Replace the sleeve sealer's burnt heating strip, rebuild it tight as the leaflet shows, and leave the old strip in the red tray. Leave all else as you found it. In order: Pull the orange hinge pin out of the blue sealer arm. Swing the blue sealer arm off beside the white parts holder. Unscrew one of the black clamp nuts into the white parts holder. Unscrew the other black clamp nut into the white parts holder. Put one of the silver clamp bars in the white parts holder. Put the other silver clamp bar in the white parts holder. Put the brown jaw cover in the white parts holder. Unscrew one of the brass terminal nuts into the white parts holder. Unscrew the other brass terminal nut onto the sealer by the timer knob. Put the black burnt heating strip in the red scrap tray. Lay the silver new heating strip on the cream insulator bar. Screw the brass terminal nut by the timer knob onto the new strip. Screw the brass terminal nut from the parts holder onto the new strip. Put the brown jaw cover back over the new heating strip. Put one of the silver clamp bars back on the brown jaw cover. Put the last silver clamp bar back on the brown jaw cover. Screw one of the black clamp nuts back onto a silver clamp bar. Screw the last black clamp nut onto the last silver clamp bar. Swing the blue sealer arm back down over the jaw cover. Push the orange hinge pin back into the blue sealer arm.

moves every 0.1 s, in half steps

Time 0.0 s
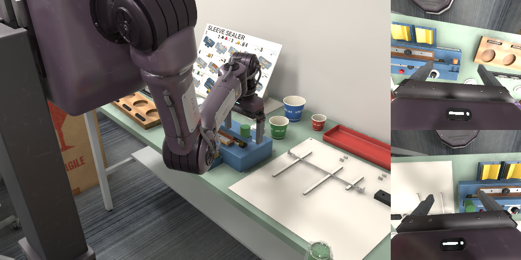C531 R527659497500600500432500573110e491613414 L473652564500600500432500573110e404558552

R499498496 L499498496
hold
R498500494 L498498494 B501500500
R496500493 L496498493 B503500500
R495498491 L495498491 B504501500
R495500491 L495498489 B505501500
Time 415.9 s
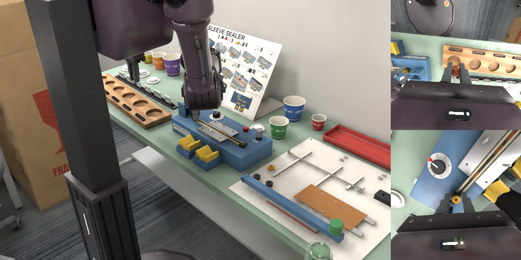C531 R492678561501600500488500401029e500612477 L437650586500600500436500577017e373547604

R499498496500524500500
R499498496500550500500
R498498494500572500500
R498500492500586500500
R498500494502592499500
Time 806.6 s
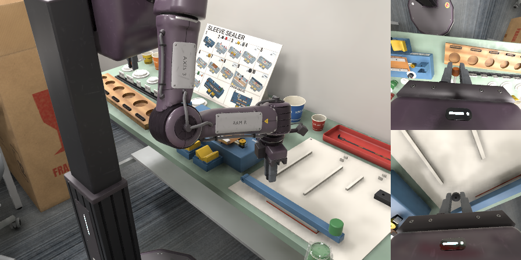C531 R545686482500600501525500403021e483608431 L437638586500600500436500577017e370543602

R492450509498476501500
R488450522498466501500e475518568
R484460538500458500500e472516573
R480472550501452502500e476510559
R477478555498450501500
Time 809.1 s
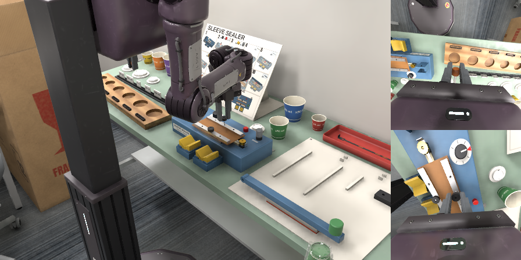C531 R515671543500600500591500542021e490614468 L437638586500600500436500577017e370543602

hold
hold
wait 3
R499500498
R499504498
R499504498
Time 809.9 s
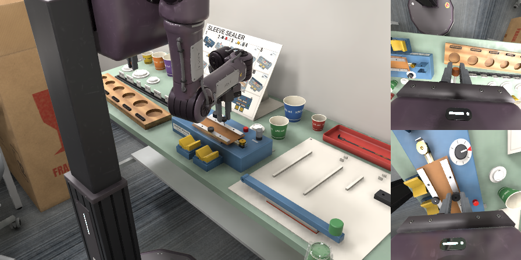C531 R515672543500600500591500542021e492614468 L437638586500600500436500577017e370543602

R499504498
R499504496
R499504496
R499504496
R499506498
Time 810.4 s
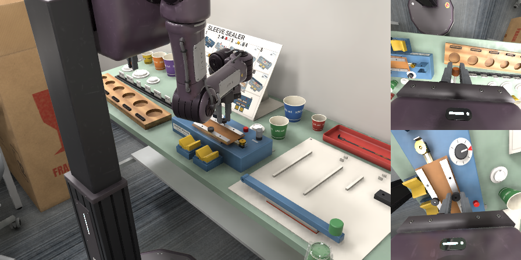C531 R515673543500600500591500542021e494614467 L437638586500600500436500577017e370543602

hold
R501504498
R501504498
R501504498
R499498498
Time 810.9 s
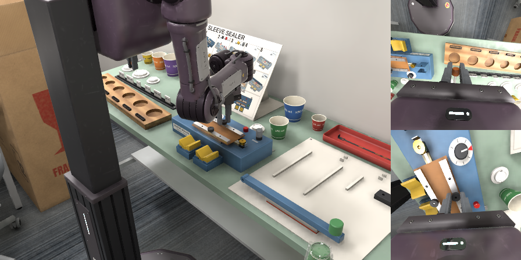C531 R515674543500600500591500542021e496614466 L437638586500600500436500577017e370543602

R499496498
hold
hold
hold
hold
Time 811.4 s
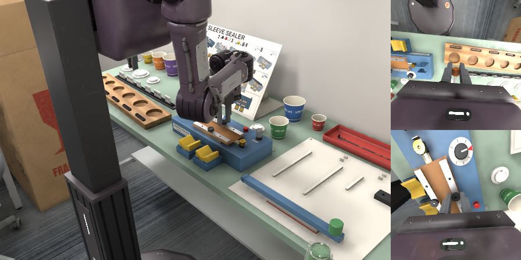C531 R515674543500600500591500542021e496614466 L437638586500600500436500577017e370543602

R501496496500520500500
R499498496500546500500
R499500496500570500500
R501502496502588499500
R501502496502598499500
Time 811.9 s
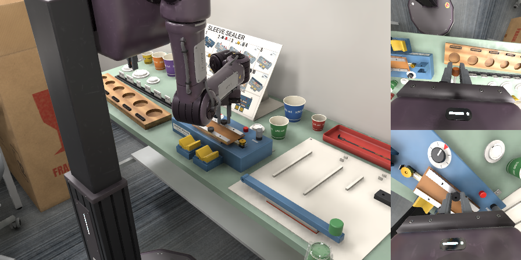C531 R515674543500600500600500493021e494614463 L437638586500600500436500577017e370543602

R499500496500600500500
R499498496499598498500
R499498496499598498500
R499498496500598500500
R499498498500598500500
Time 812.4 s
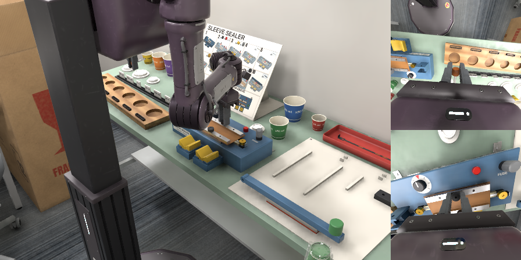C531 R515674543500600500544500410021e492614458 L437638586500600500436500577017e370543602

R499498498500598500500
R499498498500598500500
R499498498500598500500
R499498498500598500500
R499498498502598499500
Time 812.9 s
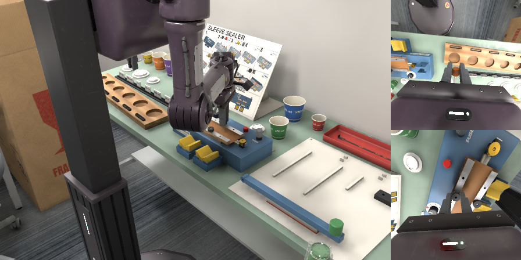C531 R515674543500600500453500412021e491614456 L437638586500600500436500577017e370543602

R499498498502598499500
R499498498502598499500
R499498498500598500500
R499498498500598500500
R499498498502598499500
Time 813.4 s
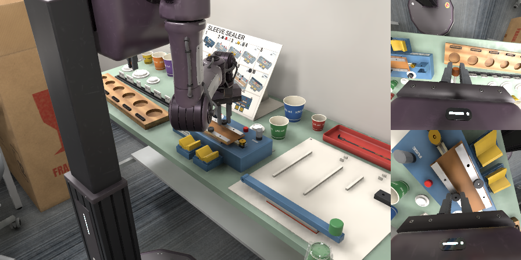C531 R516674543500600500401500487021e492614456 L437638586500600500436500577017e370543602

R499498498502598499500
R499498498500598500500
R499498498500598500500
R499498498500600500500e506500525
R500498500500598500500
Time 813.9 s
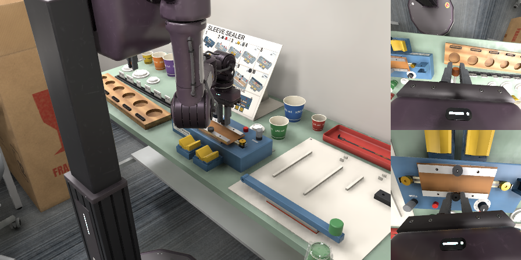C531 R515674543500600499432501573021e493614459 L437638586500600500436500577017e370543602

R500498500502598499500
R500498500502598499500
R499498498500598500500
R499498498500600500500
R499498498502600499500e499500517
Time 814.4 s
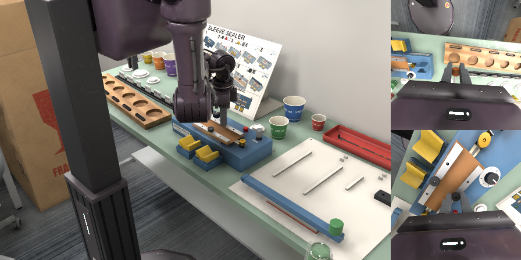C531 R515674543500600499520501598021e493614465 L437638586500600500436500577017e370543602

R499498498502598499500e498500507
R499498498502598499500e499500502
R499498498502598499500e499498502
R499498496500600500500e501500502
R499498496500600500500e500500500
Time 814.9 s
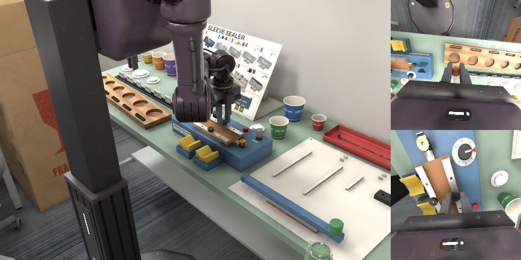C531 R515674543500600500587500549021e493614466 L437638586500600500436500577017e370543602

R499498496500596500500e502500501
R499498496500578500500e502500501
R499498496500556500500
R499498496500530500500
hold
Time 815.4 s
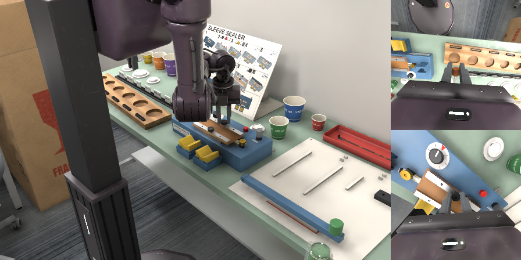C531 R515674543500600500599500488021e493614466 L437638586500600500436500577017e370543602

hold
R499498496500500500515
R499498496500500500509
hold
hold
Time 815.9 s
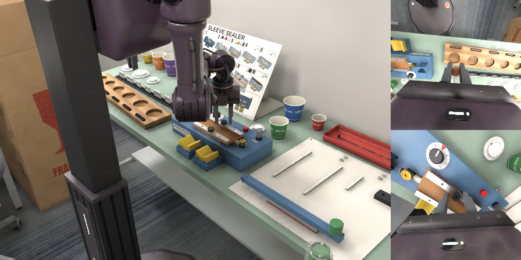C531 R515674543500600500599500487035e493614466 L437638586500600500436500577017e370543602

hold
hold
hold
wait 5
R501496496
hold
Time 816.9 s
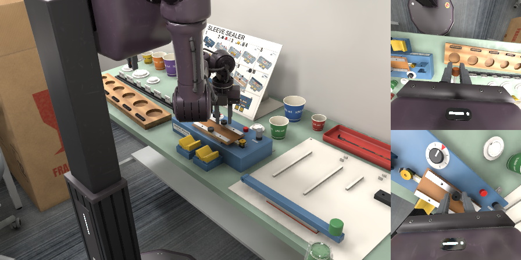C531 R515674543500600500599500488030e493614466 L437638586500600500436500577017e370543602

hold
hold
R499500498500478500500
R499500498500454500500
R501498498500430500500
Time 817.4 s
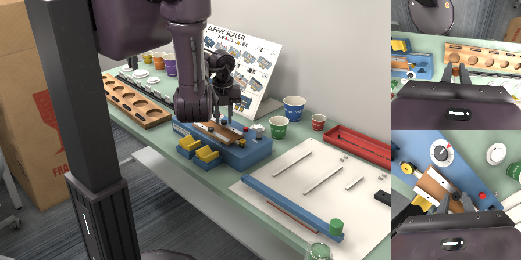C531 R515674543500600499600500505030e494614465 L437638586500600500436500577017e370543602

R501498498500410500500
R499500496500402500500
R499500498501402502500
R499500498501402502500
R499498496502402499500
